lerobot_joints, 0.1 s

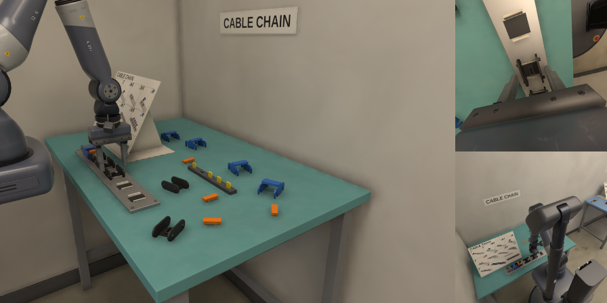R joints -7 42 122 1 16 96, 342 34 48, 0 0 -100, -100 0 0, 57. Torso joints 538. Base. Camera 64 -901 414, 57 75 -33, 80 -60 1
{"j1.pos": -6.7, "j2.pos": 42.0, "j3.pos": 122.3, "j4.pos": 0.8, "j5.pos": 15.7, "j6.pos": 96.1, "grip.pos": 52, "t1.pos": 537.5, "forward.pos": 0.0, "left.pos": 0.0, "turn_left.pos": 0.0}

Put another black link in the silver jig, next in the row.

{"j1.pos": -4.8, "j2.pos": 37.7, "j3.pos": 122.9, "j4.pos": 0.6, "j5.pos": 19.5, "j6.pos": 95.9, "grip.pos": 52, "t1.pos": 537.5, "forward.pos": 0.2, "left.pos": -0.1, "turn_left.pos": 0.0}
